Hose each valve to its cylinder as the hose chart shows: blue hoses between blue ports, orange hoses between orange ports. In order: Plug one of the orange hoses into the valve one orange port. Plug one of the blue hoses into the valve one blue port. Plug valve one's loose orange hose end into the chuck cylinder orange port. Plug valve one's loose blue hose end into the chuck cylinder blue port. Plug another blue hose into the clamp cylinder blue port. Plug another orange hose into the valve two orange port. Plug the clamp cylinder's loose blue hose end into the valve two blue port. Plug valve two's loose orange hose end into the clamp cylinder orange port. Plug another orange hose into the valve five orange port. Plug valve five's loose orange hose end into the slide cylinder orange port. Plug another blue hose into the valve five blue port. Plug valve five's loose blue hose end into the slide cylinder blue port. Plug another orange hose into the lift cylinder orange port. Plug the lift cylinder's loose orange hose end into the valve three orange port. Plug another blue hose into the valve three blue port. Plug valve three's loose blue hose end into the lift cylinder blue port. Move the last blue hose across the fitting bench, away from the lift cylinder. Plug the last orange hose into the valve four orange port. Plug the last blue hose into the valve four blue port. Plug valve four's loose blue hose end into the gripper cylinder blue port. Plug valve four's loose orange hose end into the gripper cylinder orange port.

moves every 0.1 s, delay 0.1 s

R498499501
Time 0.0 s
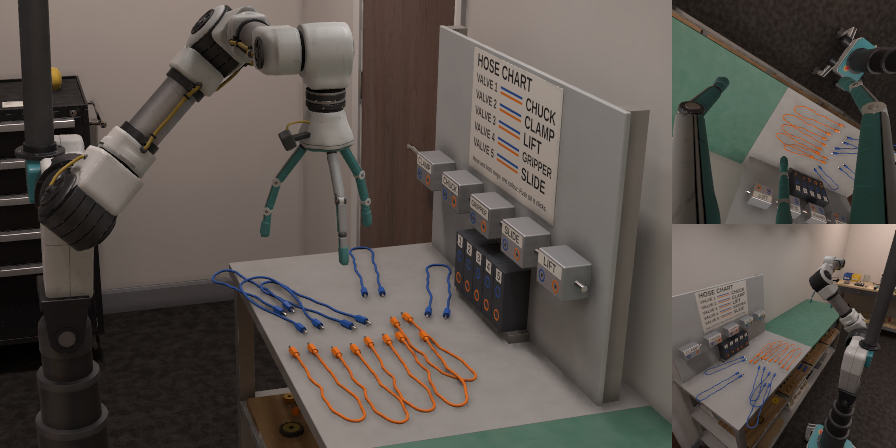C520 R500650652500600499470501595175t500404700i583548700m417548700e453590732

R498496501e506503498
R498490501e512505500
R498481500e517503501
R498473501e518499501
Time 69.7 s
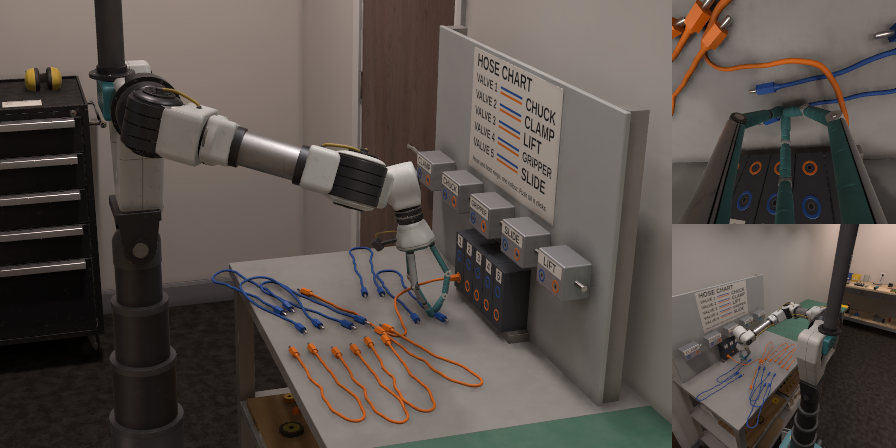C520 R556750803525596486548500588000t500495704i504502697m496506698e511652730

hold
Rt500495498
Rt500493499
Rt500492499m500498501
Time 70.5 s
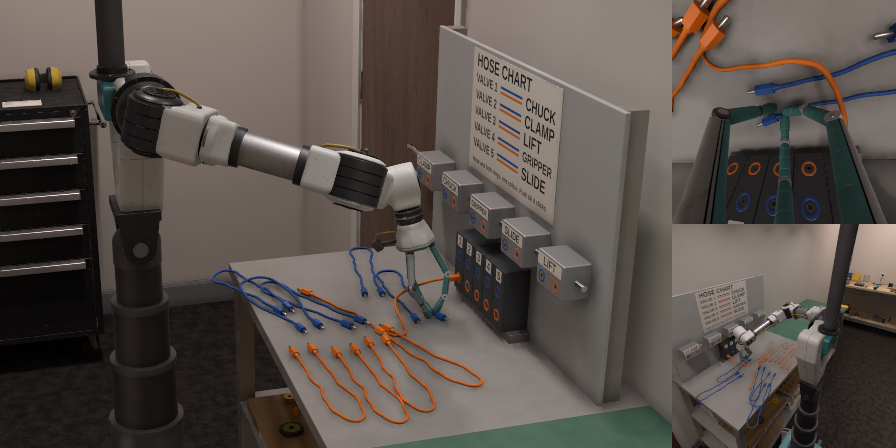C520 R556751804525596487548500588008t500480700i505501699m495505699e511653730

hold
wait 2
R499500500500500501500
R500498500
R500493500501502501500
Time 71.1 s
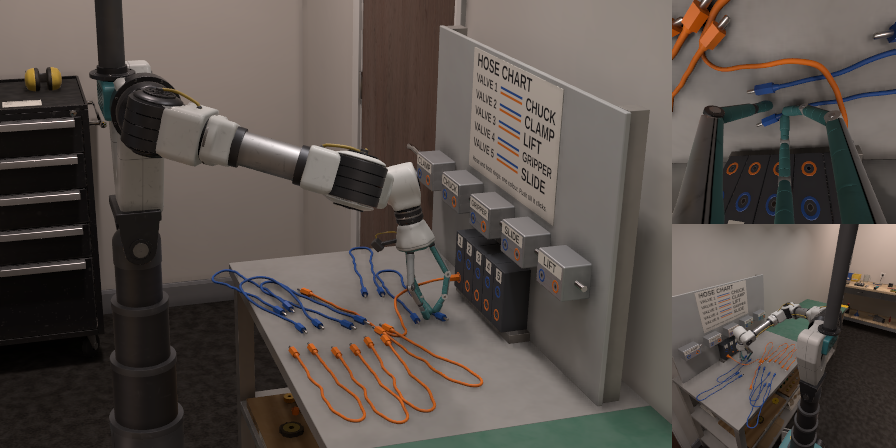C520 R556751804525596487548500588013t500474700i505501699m495504699e511653730

R500488501501504500500
R499484500503512499500
R497483500504520498500e501495498
R496486498506529497500e500499497
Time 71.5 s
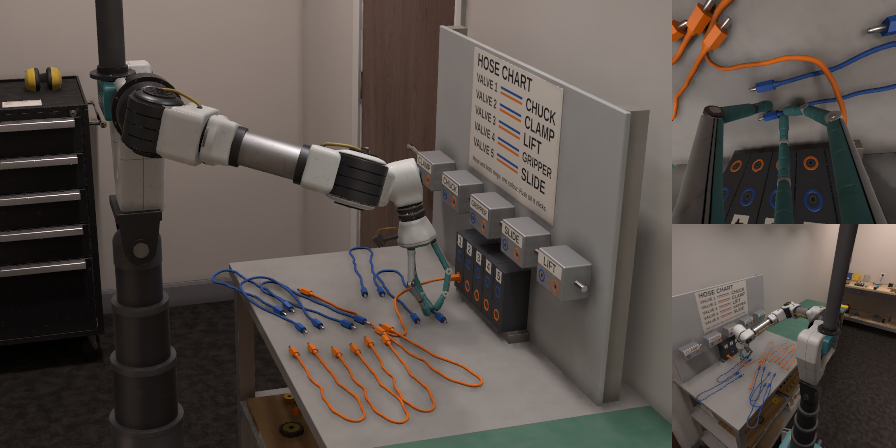C520 R556748803524596487552499585014t500474700i506503699m494503700e512652729

R496490497507535496500e499503497
R495493497507539495500e498507497
R495494497508540495500e497509495
R495494497508540494500e497509496
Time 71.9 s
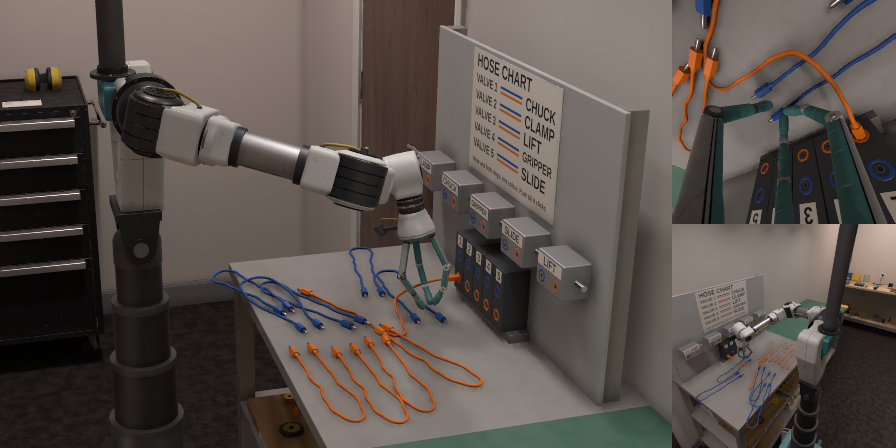C520 R555744802522596486580490559014t500474700i506503699m494503700e511652728

R495493497508540494500e497508495
R495494497507539495500
R496494497506536495500
R496495498505529496500
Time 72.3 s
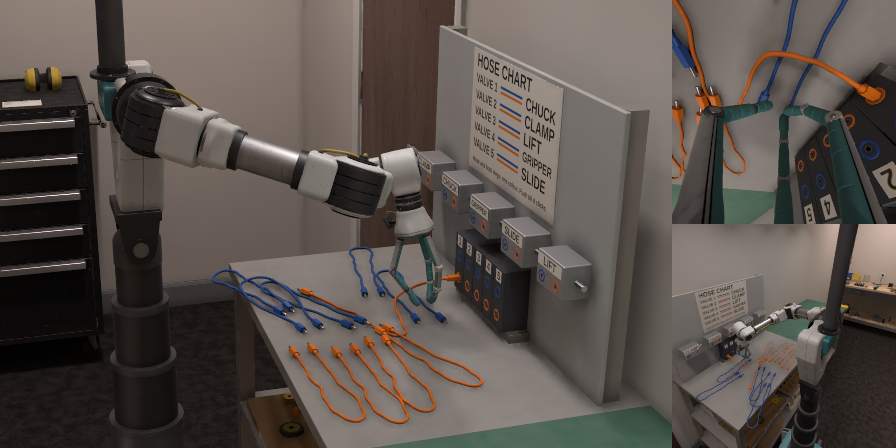C520 R554742801522596484597481514014t500474700i506503699m494503700e510655727

R497497498503521497500
R498497499502512498500
hold
hold
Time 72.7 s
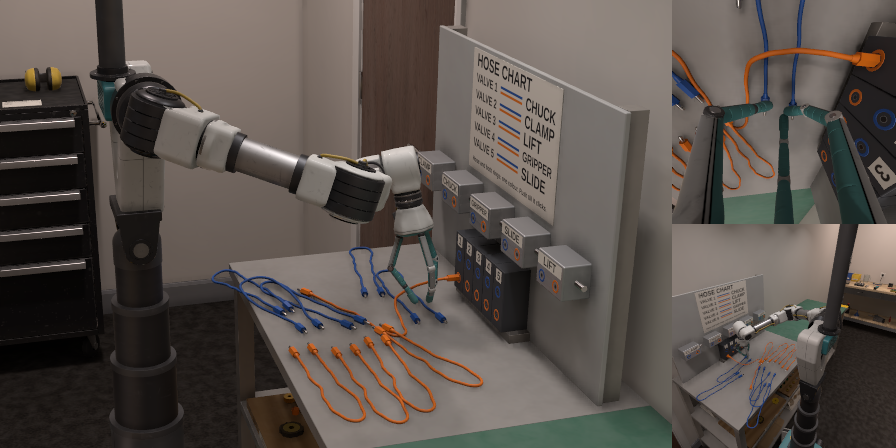C520 R553741800521596483596477485014t500474700i506503699m494503700e510657726

hold
hold
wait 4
Rt500507501i507505499
hold
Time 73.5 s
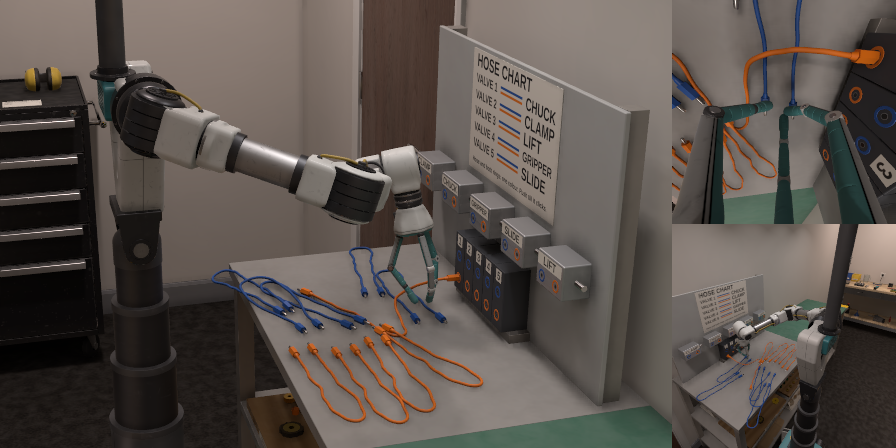C520 R553741800521596483596477484014t500474700i506503699m494503700e510657726

Rt500508501i508505500
Rt500510500i510506501
Rt500511499i510506501
Rt500509499
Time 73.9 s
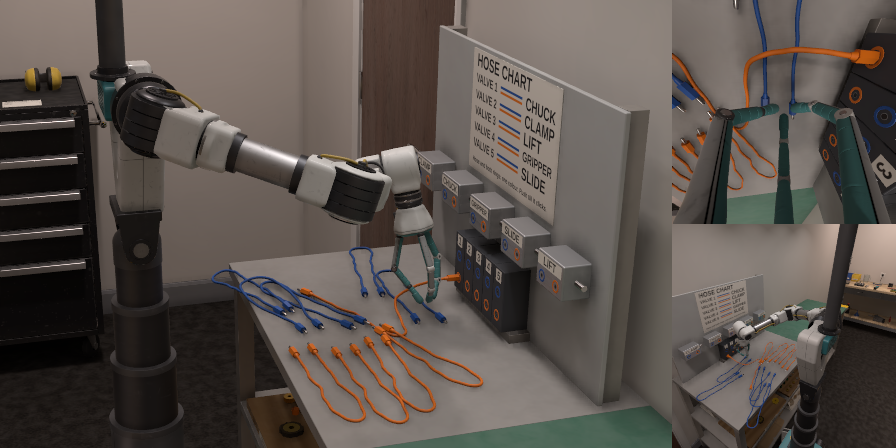C520 R553741800521596483596477484014t500487701i518510699m494503700e510657726

hold
hold
hold
R500500502500505500500
R502503504499511499500
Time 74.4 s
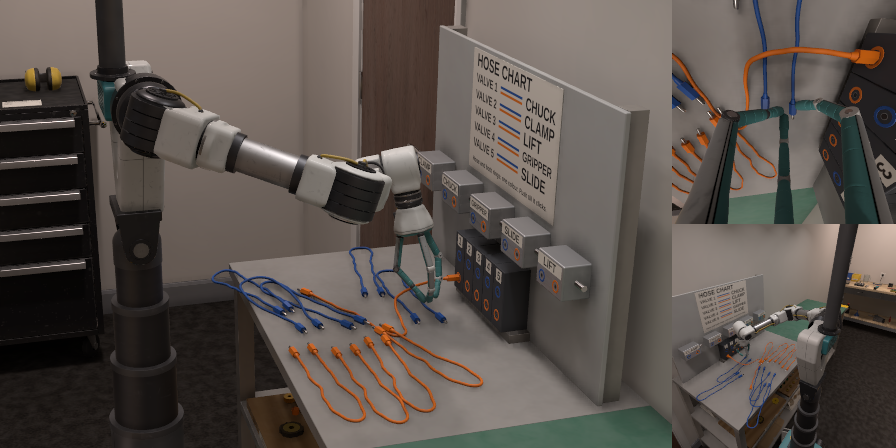C520 R553741800521596483596477484014t500493700i523513700m495503700e510657726

R504508507499519499500
R505512508499525500500e501508525
R506514508500528500500
R506514507500527500500
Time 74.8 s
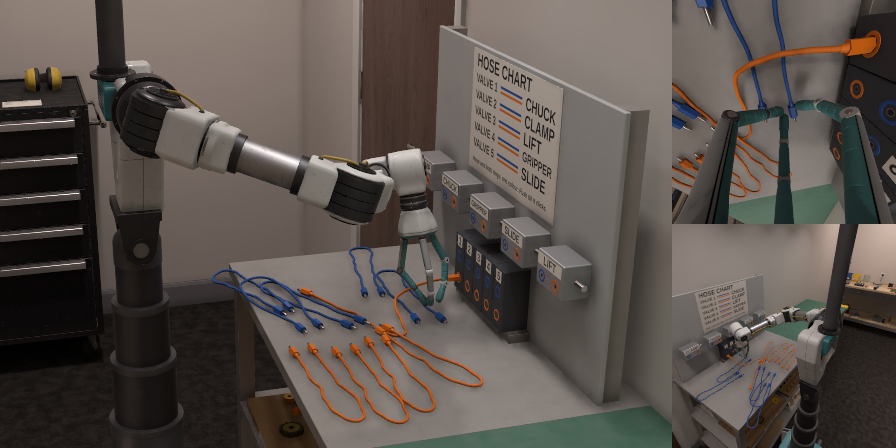C520 R555745802516596478590476463014t500493700i523513700m495503700e510659732

R504515505500520499500
R502515503500512499500
R500512501500506499500
R500508500
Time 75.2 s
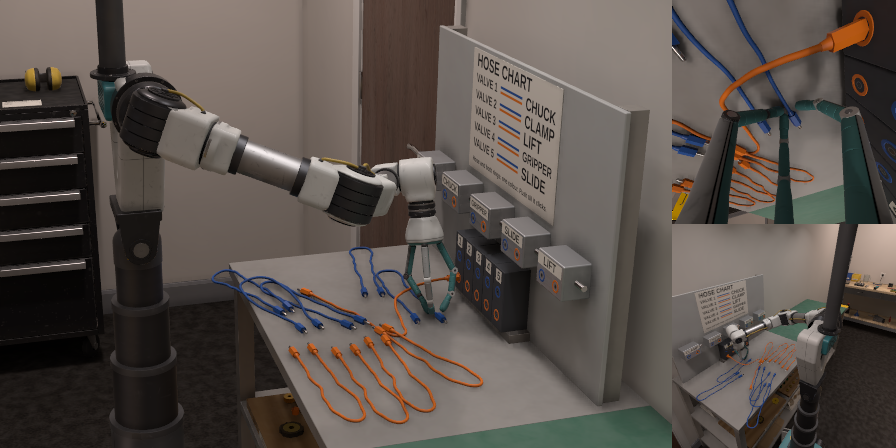C520 R556750803511596475579476444014t500493700i523513700m495503700e509663739

R499504501
hold
hold
Rt500497501m500499500
Rt500496501
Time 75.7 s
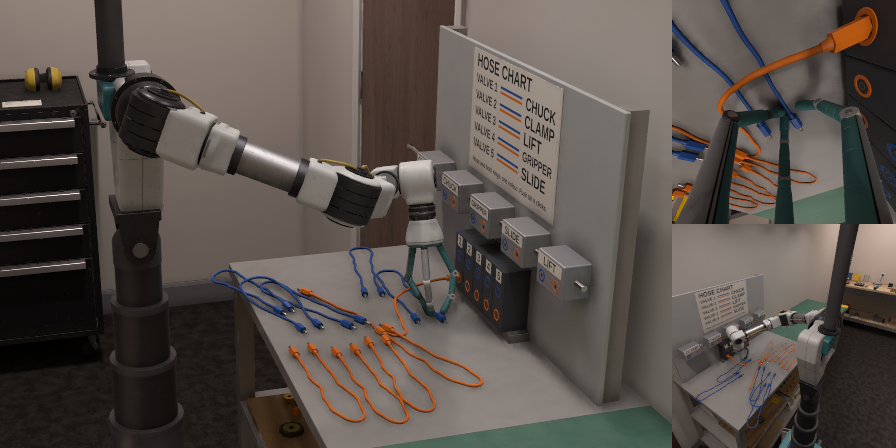C520 R556751803511596474578476442013t500495699i523513700m494504700e509664740

Rt500499500i491495500m505496496
Rt500504498i485491495
R499502500t500507498i485491495
Rt500510497i485491494
Rt500511497i486491494
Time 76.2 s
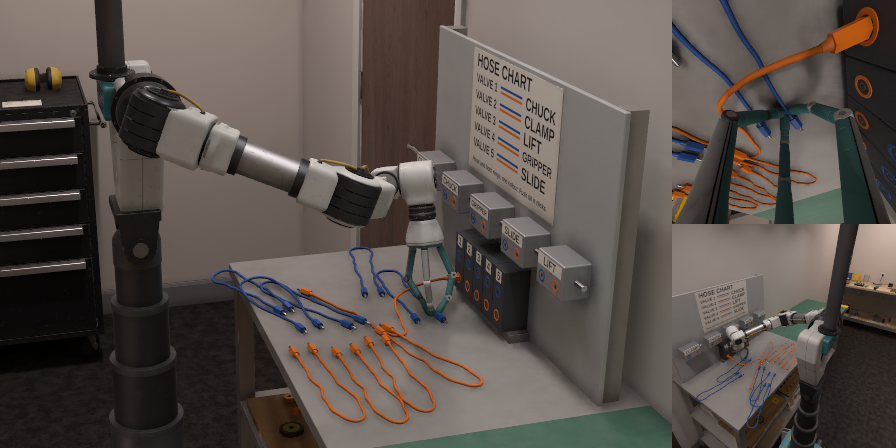C520 R556751803511596475578476442004t500496698i512508697m496504698e509664740

Rt500511497
Rt500511497
hold
Rt500508497
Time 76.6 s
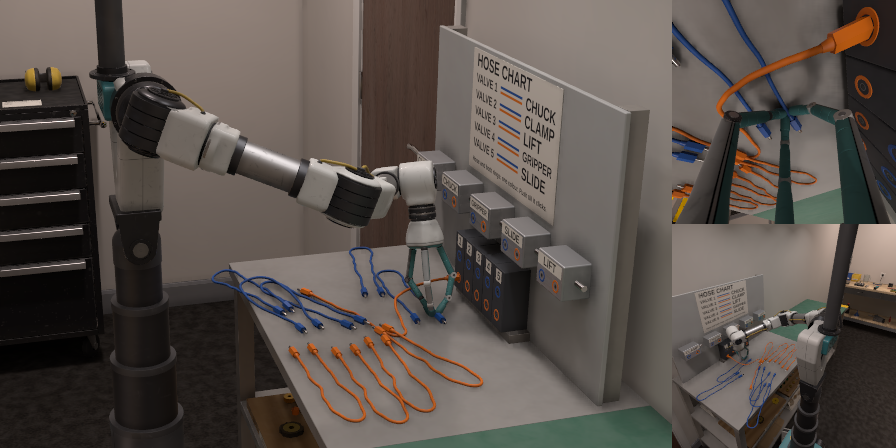C520 R556752803511596475578476442003t500498698i511509697m495505698e509664740

Rt500503499
Rt500501499
hold
Rt500502498
Rt500504498
R498500501t500506498
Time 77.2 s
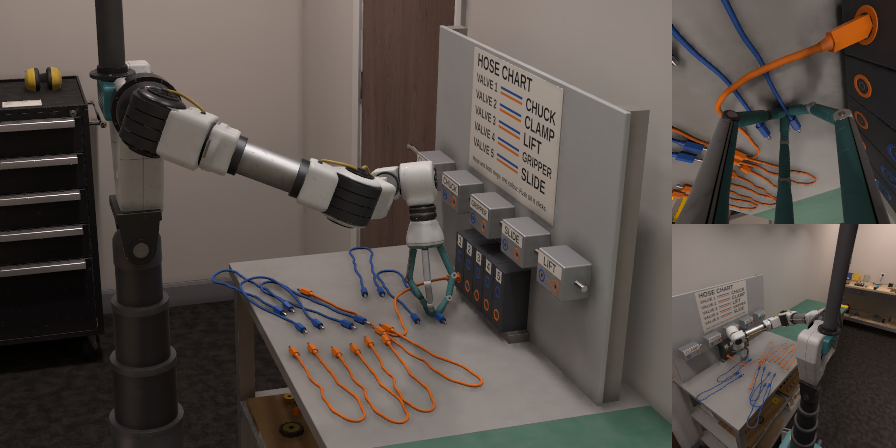C520 R556752803511596474578476442003t500497697i511507697m495504698e509664740

R498497501t500507499
R498492501t500506499
R497484501500497500500t500503499
R497478501500494500500t500502499
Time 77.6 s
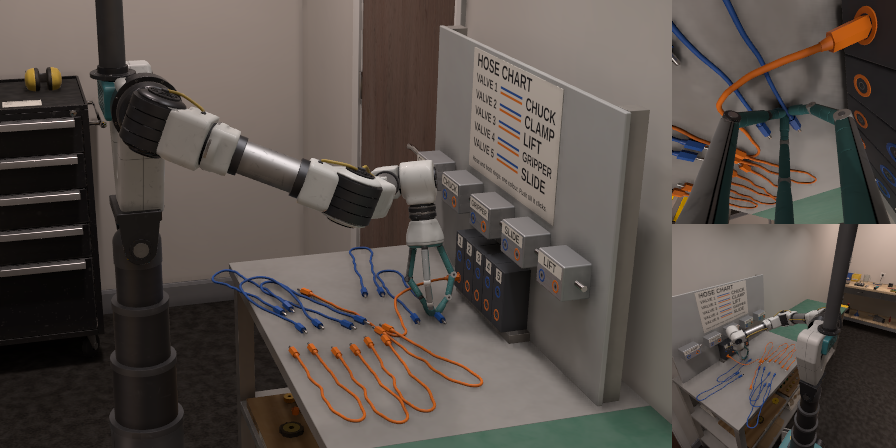C520 R556751803511596475578476442003t500497698i511508697m495504698e509664740

R495478501500487500500
R494481502500481500500i486492494e504487489
R492486502500475500500
R491488502500471500500
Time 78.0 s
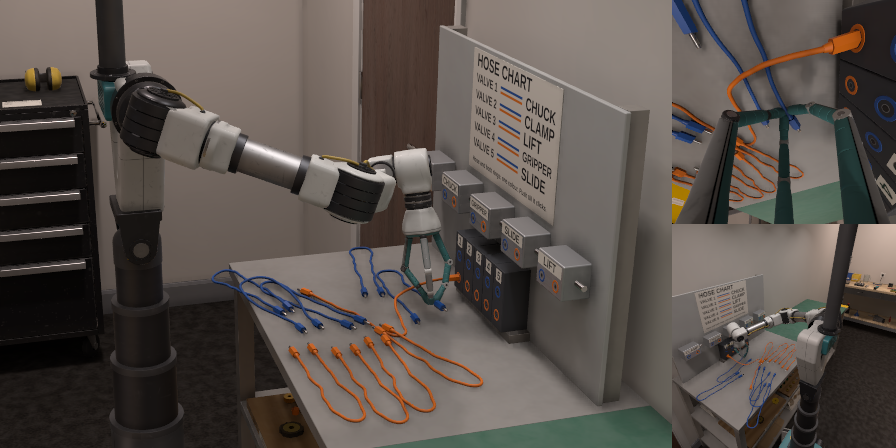C520 R555744804515596477586476456003t500496698i511507697m495503698e510660736

R490490502500469501500i486492494
R490490502500468501500
R490491502500468500500e500490481
R491491502500468500500
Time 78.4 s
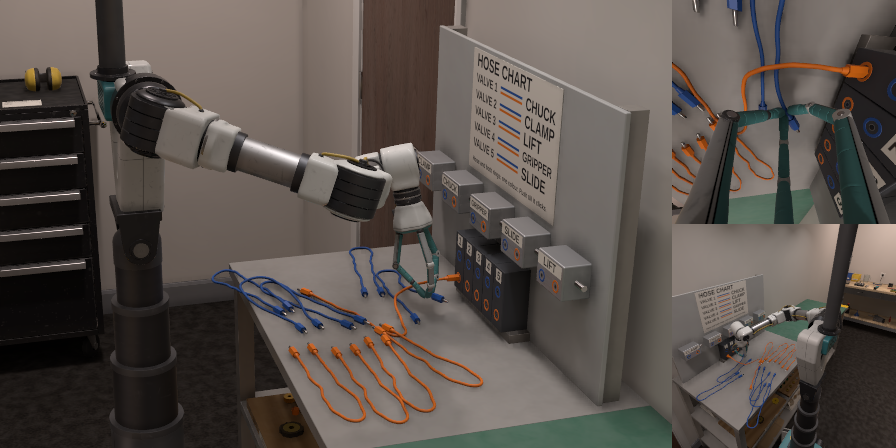C520 R553741805522596484597476490003t500496698i511506697m494503698e510657730

R491491502500468500500
R491490502500469500500
R491490502500468500500
R491490502500468500500
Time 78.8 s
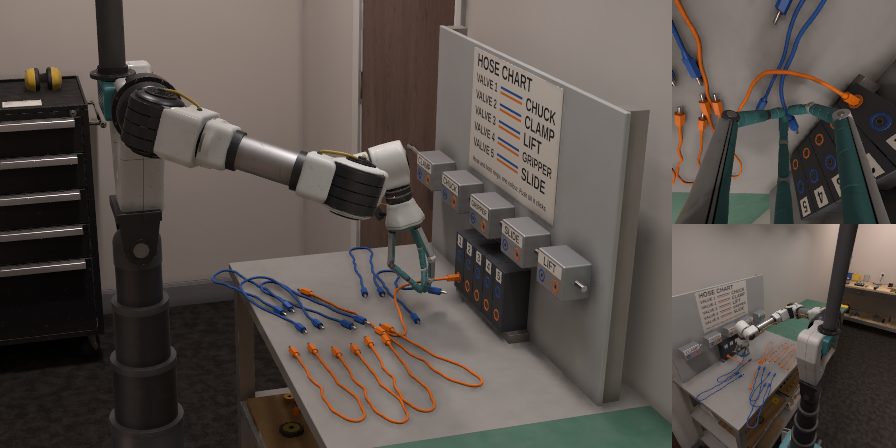C520 R551738806527596493593476527003t500495698i511506697m494503698e510654723

R492490502500468500500e497488479
R492490504500470500500e498487483
R494486510500473500500
R496481519500478500500
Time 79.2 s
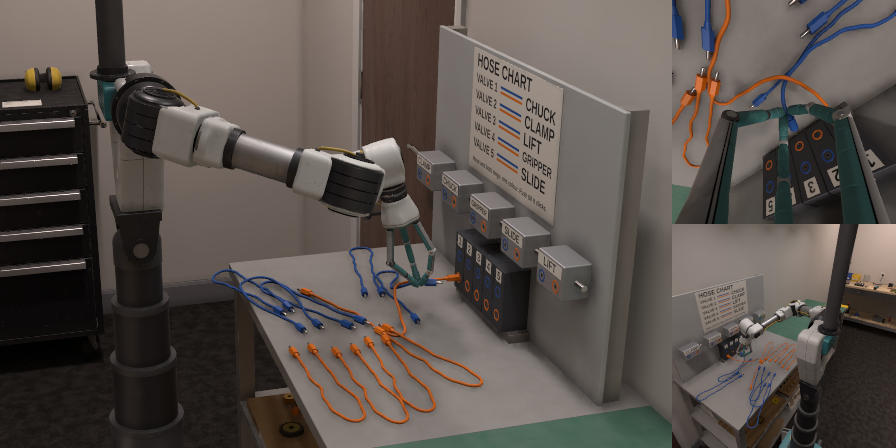C520 R548735807528596503577476559003t500495698i511506697m494502698e509650717

R502477528500486501500
R508477533500492501500
R514483531i486492494
R517491524t500504499
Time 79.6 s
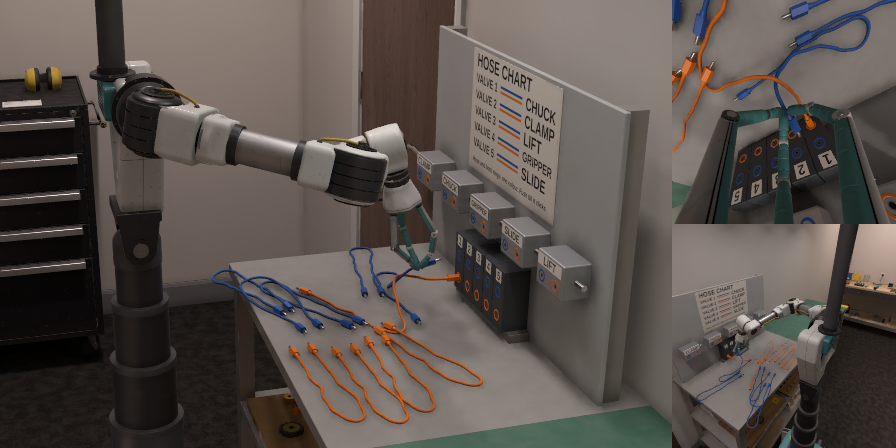C520 R550728816526596508566476571003t500495699i511506697m495502697e511646721

R517497515500500499500
R513500509
R507501504
R502500502
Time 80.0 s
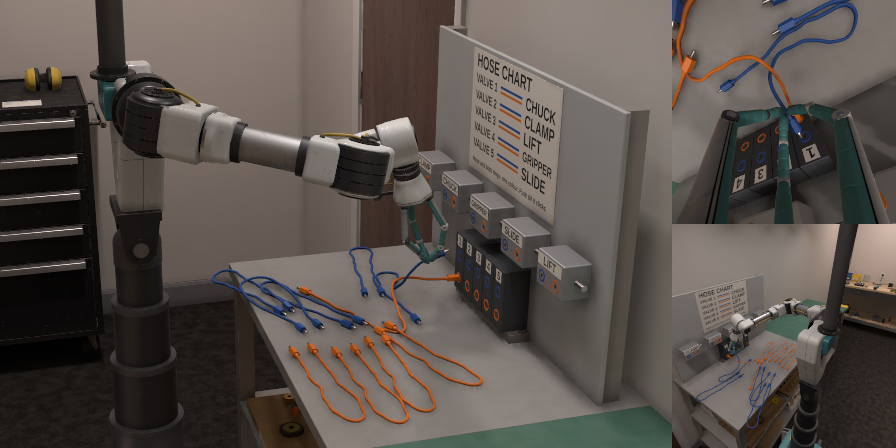C520 R555727821526596508566476572003t500494699i511506697m495502697e512646728

hold
hold
hold
hold
R501500501500500501500
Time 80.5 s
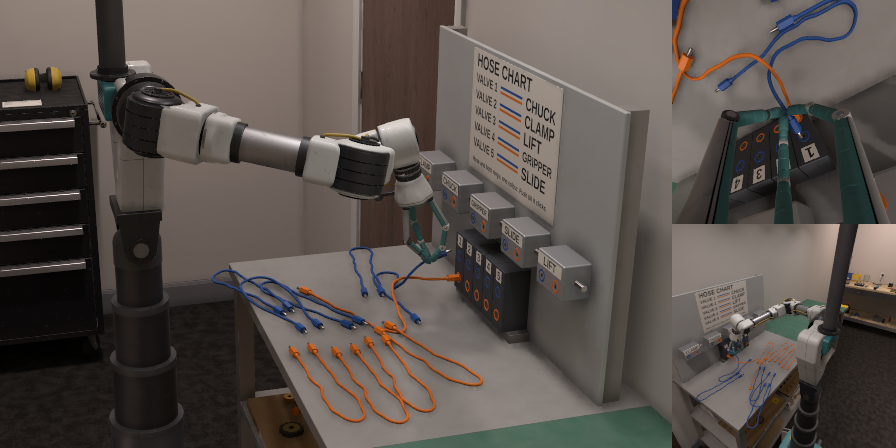C520 R556727822526596508566476572003t500494699i511506697m495502697e512646728

R504501503499500503500
R509503504498500506500
R511503506498499507500e503496517
R510503505498499507500
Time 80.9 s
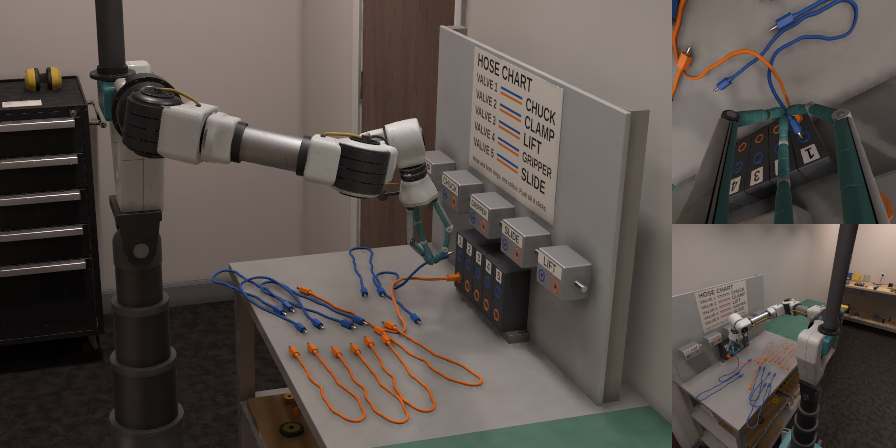C520 R558729822522597507567480572003t500494699i511506697m495502697e513646730

R508502504499500505500
R503501502499500503500
hold
R499499501
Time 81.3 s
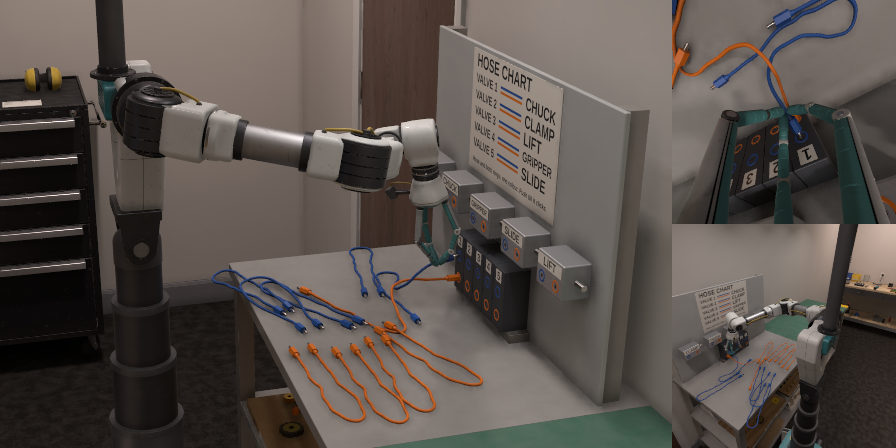C520 R560730823516599505567485573003t500494699i511506697m495502697e514645735

hold
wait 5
R499500501
R500501501
R501501501
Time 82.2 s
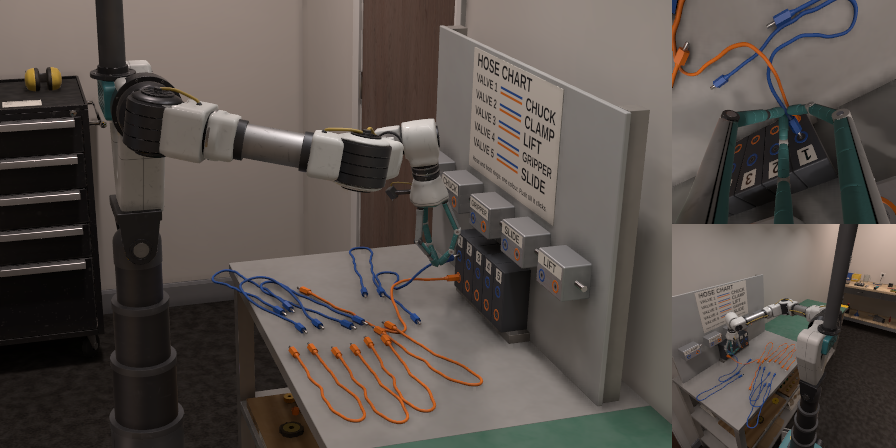C520 R560730823516599505567485573003t500494699i511506697m495502697e514645735

R501501501
R501502501
R501501501
R502498501
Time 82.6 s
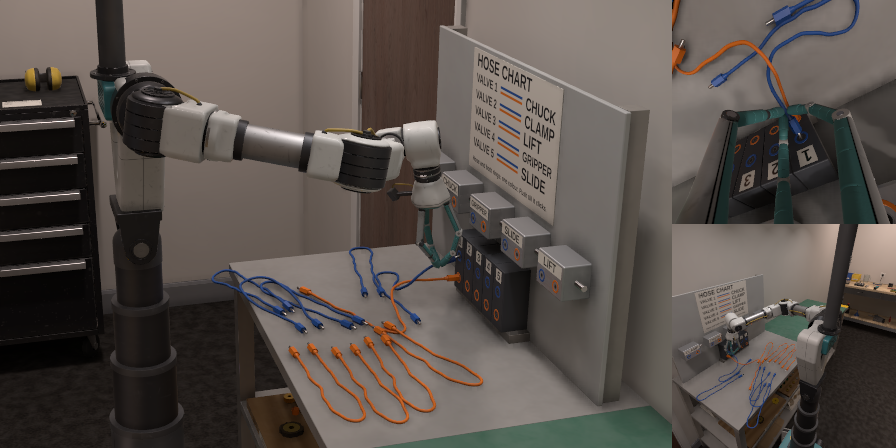C520 R561731823516599505567485573003t500494699i511506697m495502697e514646736

R503493502500500499500i485492494
R504490502501500498500
R505489502501500497500
R506490502501500496500
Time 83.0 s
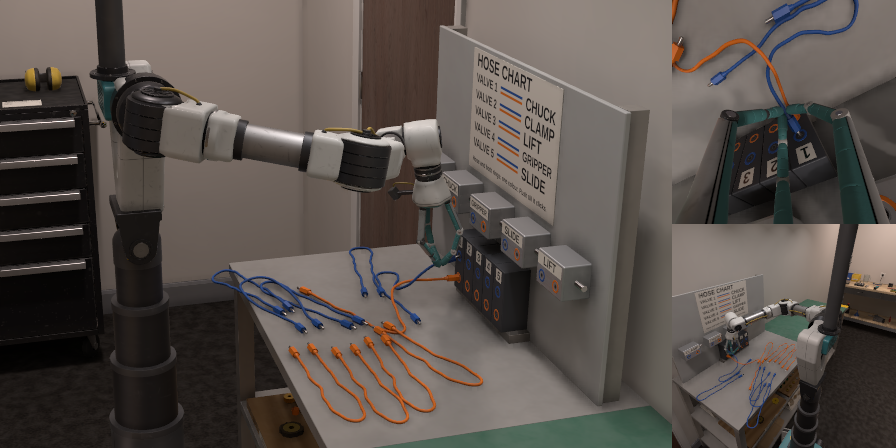C520 R562730824517598506567485573003t500492700i510504697m495500697e514645736

R506491503501500496500i485495494
R506493503
R505495502m508502498
Rm511502497
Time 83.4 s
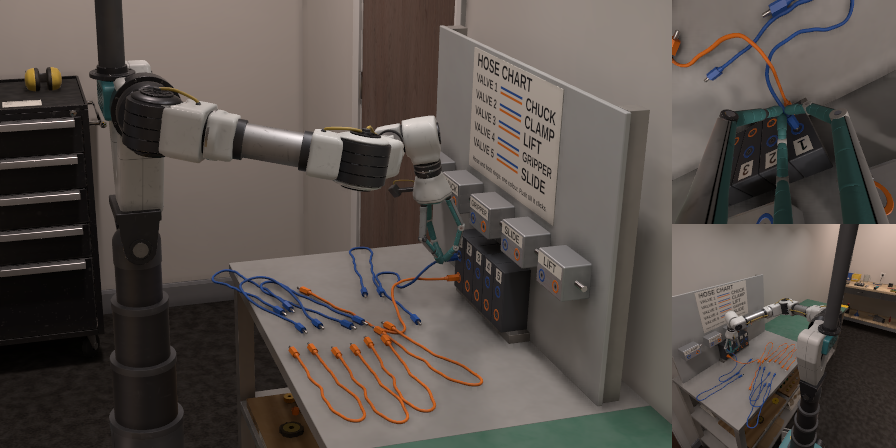C520 R563728824520598506566482573003t500491700i509502697m495499697e514645735

Rm516503496
Rm518503495
R502498502501500498500t500496500i501505503m492508503
R500498502501498493500t500491499i505508503m486511503
R497499501502495487500t500490499i505510503m484514503
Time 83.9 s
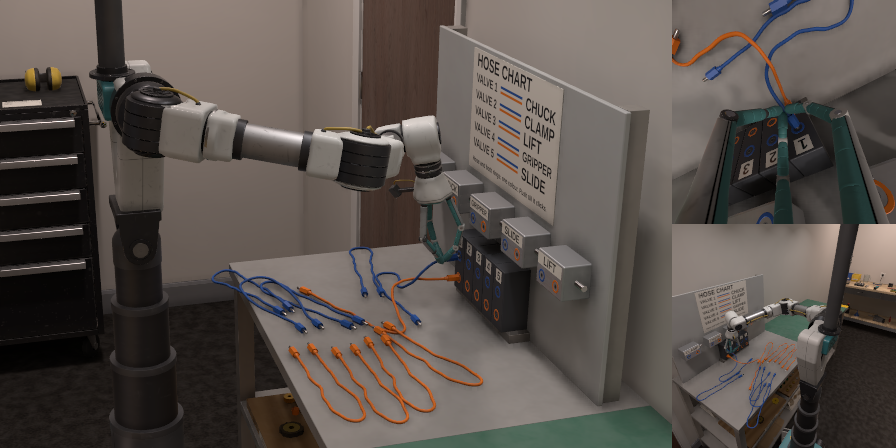C520 R564728824520598506566482573004t500490700i511502697m497499697e514645735

R493502500503492479500t500495499i504505501m485515503
R489504499503489473500t500500501i501500500m497503500
R487504499503488469500t500502500i500498499m501500500e491519470
R486505500503488467500m504497499e490523476
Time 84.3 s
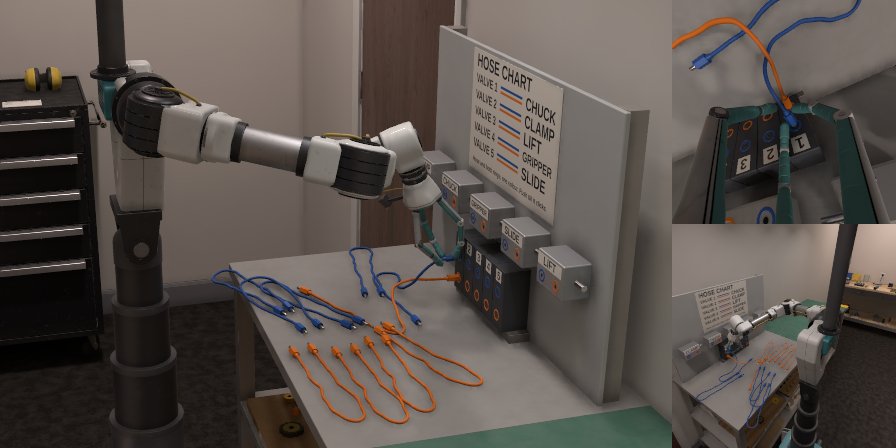C520 R564728824539591511555467577027t500482699i515511700m481512700e512647728

R487506500502488466500m503497500e490526483
R488506500500489466500
R490505500499490465500
R492506500499491465500
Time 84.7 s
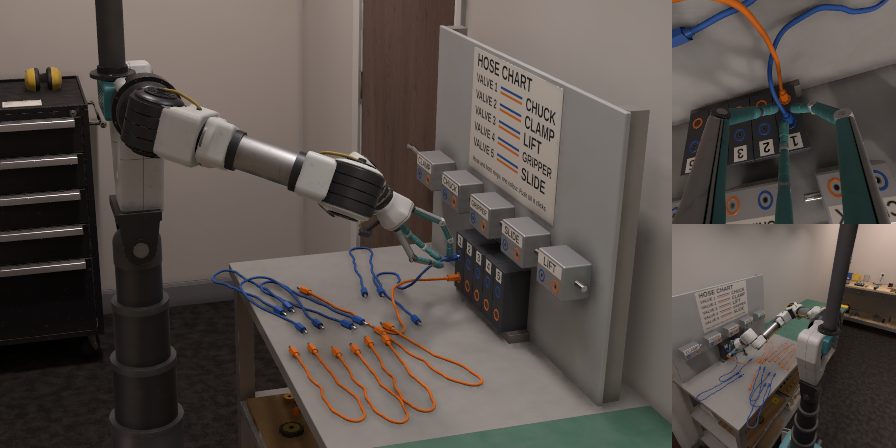C520 R562728824569569520527450582022t500483699i515509699m485509700e509656722

R493507500498493464500e489533505
R494507500497494465500e490531511
R495505501497496469500e492526513
R496504501498497476500e494520511
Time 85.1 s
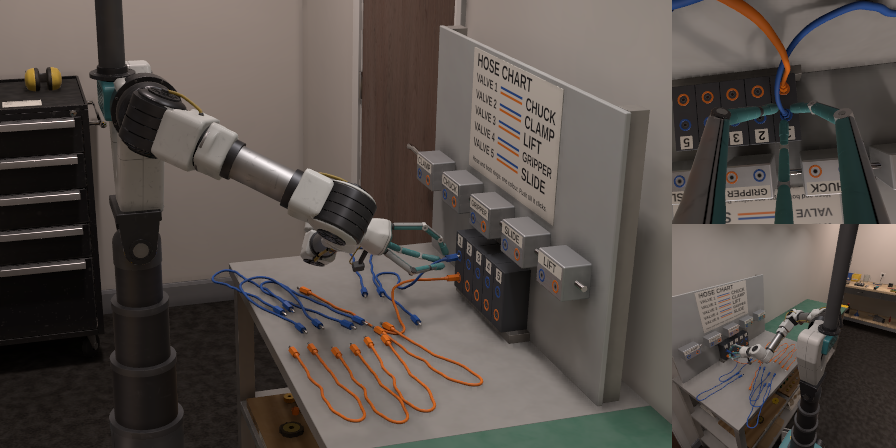C520 R561729824589537526498447585022t500483699i515509699m485509700e505667723

R497502501499498485500
hold
hold
hold
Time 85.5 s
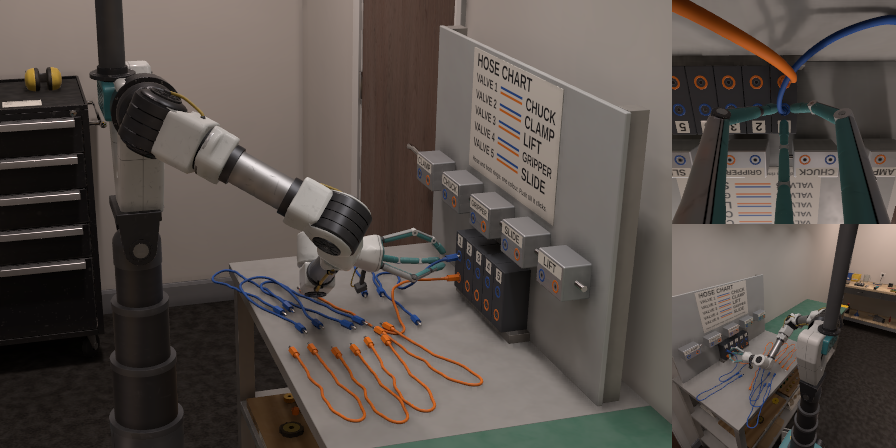C520 R561729825594518528484451585022t500483699i515509699m485509700e504672727

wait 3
R499498500
Rt500508501i492496501m507496500
Rt500507501m508495500
Rt500508500i492495500m508495500
hold
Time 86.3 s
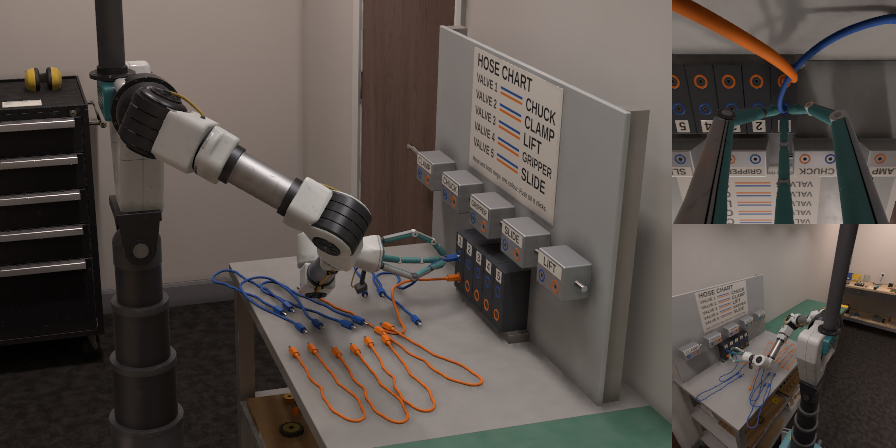C520 R561729824594517528484451585009t500489700i509506700m490506700e504672727

hold
hold
hold
hold
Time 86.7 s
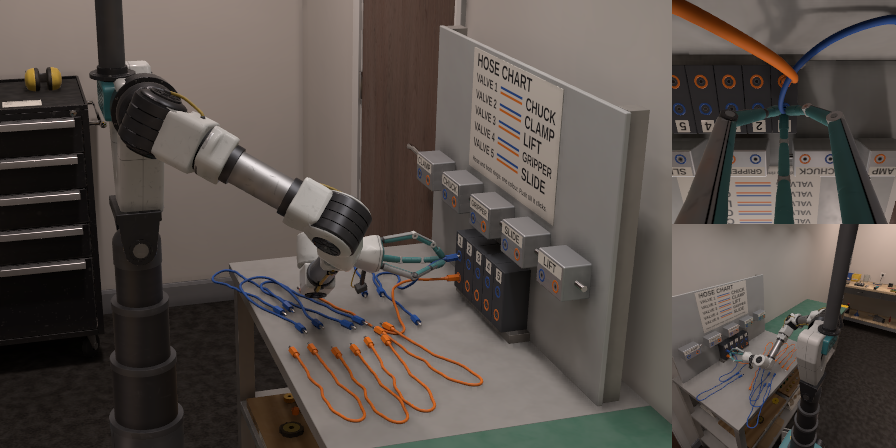C520 R561729824594517528484451585004t500490700i508505700m494503700e504672727

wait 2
R503498502
R507498503
R510497503
R512497503
R514496502t500506499i495497499
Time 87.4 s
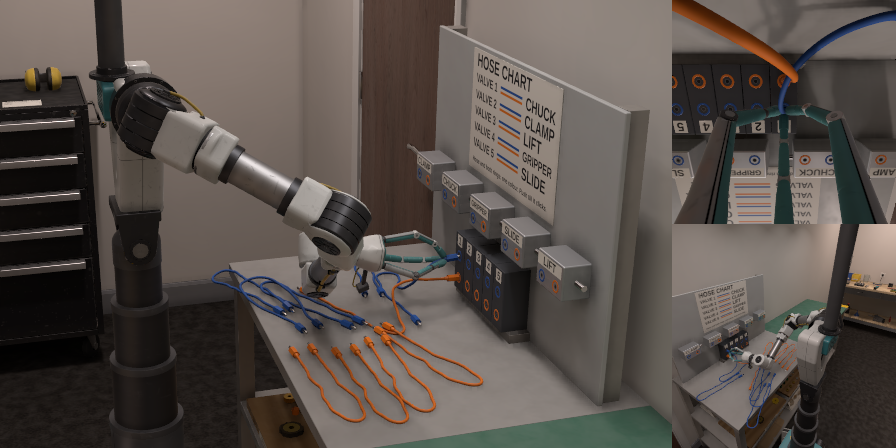C520 R562729825594518528484451585004t500490700i508505700m495503699e504672727

R517496501t500510498i492495497m499502501
R518497501t500513497i489494496m495504504
R520497501t500515495i485493494m494504504
R519497502t500515494
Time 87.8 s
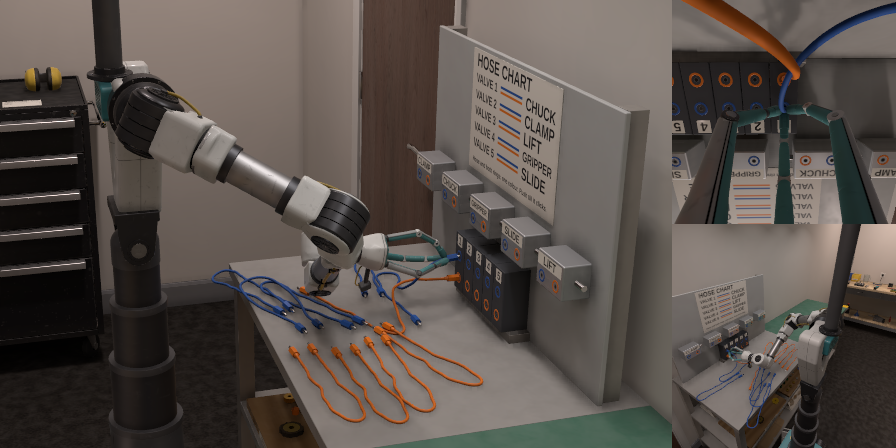C520 R563728825594518529483451585002t500492701i509505700m498502697e504672726

hold
Rt500500499m497499503
Rm496498504
Rm496496503
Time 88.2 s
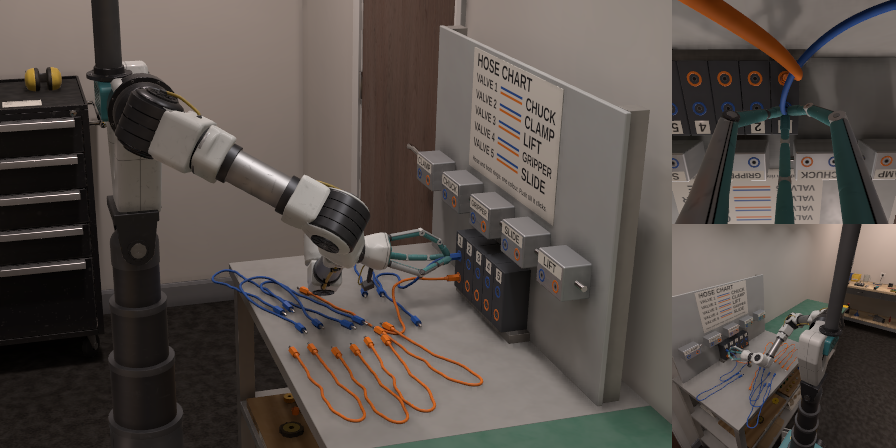C520 R565728825594518529483450585002t500493700i509506700m497503697e504671726

Rt500505499
R511502500t500508499i489495497
R508503500t500511499
R509504500
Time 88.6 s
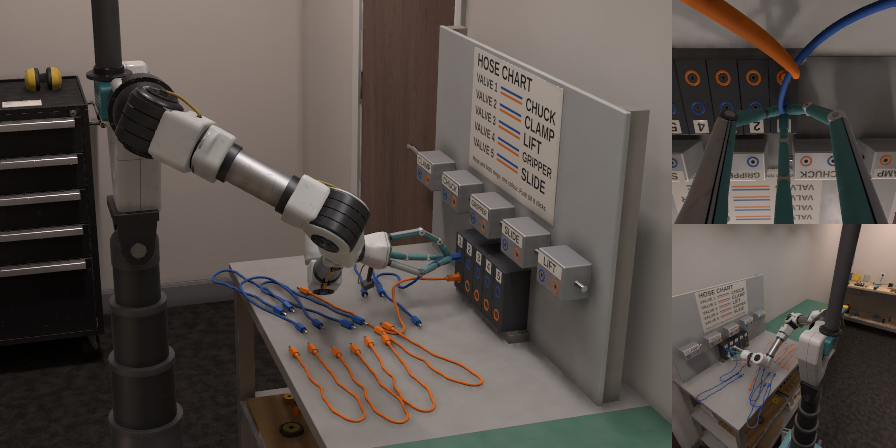C520 R565727825594518529483450585002t500491700i509505700m497502697e504671726

R511504500
R513503501e502496503
R516503501t500502497m495500503
Rt500500497
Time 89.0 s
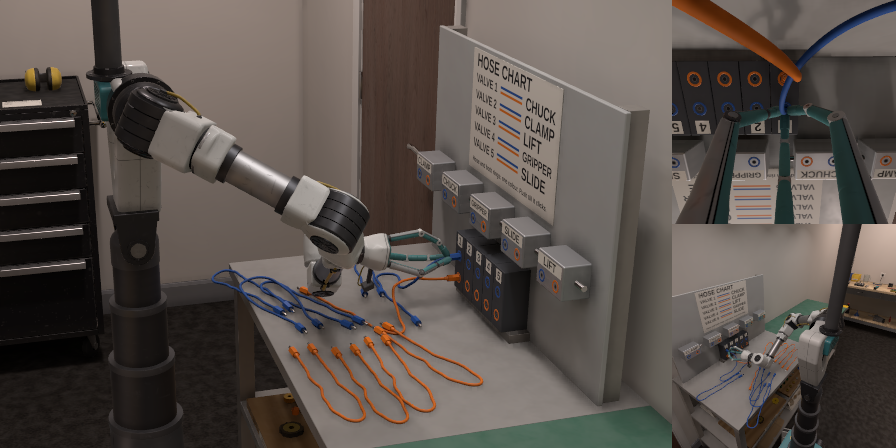C520 R564728825594517529483450585002t500493701i509506700m497503697e504672727

Rm495499503
Rt500505497i493496498m497498503
Rt500508498m499498503
Rt500511499m500498503
hold
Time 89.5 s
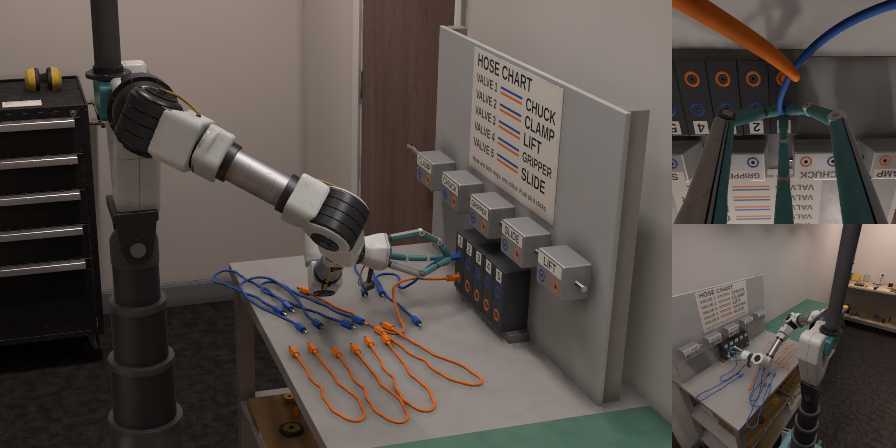C520 R565728826594517529483450585003t500490699i508505699m497501696e504671727

R512503500
R509503500t500503499i494496499m497500504
Rt500504498i494496498m497499503
R511504499t500505497m498497503
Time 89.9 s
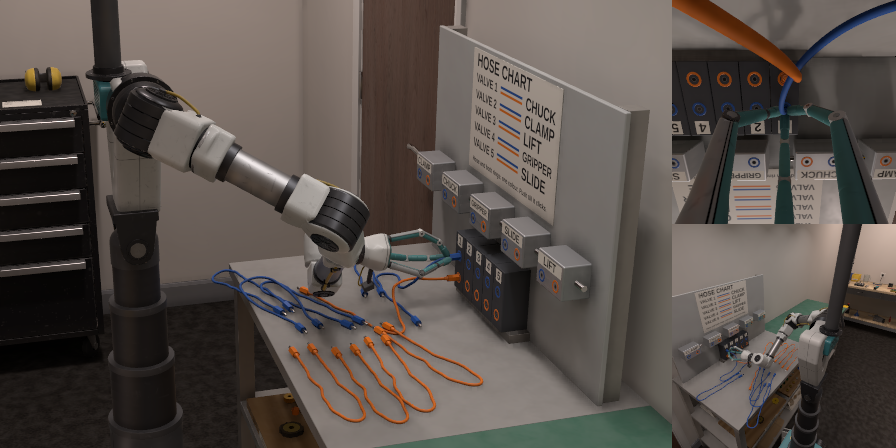C520 R565728825594517529483450585003t500492700i509506700m497503697e504671727

R514504499t500507496m498496503
R516504498499501500500t500508496m498495503
R517504498t500509496m498494502
hold
